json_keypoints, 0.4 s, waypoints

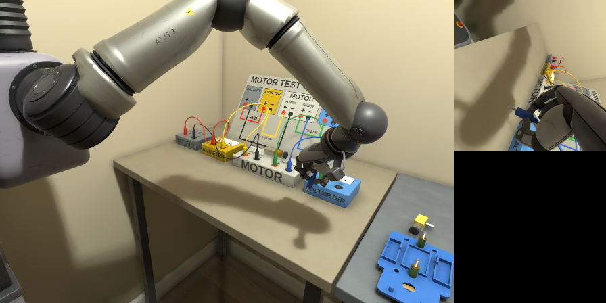R 447 -392 105, 31 -4 -95, 15 99 1, 3, tips 14 28 90, 15 47 92, 6 38 53, -8 36 47. Base. Camera -87 -581 404, 71 58 -39, 64 -77 1
{"arm": {"points": [409.0, -386.8, 218.7, 445.1, -403.3, 104.9, 448.6, -381.0, 105.0], "thumb": [14.4, 27.6, 90.0], "index": [15.4, 47.4, 91.7], "middle": [5.8, 38.1, 52.7], "ring": [-8.3, 35.5, 46.7]}, "base": [0.0, 0.0, 0.000]}

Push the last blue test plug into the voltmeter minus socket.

{"arm": {"points": [444.7, -394.5, 206.7, 524.9, -414.7, 119.2, 527.4, -394.8, 119.1], "thumb": [15.1, 33.3, 87.4], "index": [16.4, 40.4, 87.7], "middle": [5.8, 38.2, 52.6], "ring": [-8.3, 36.5, 46.7]}, "base": [0.0, 0.1, 0.000]}
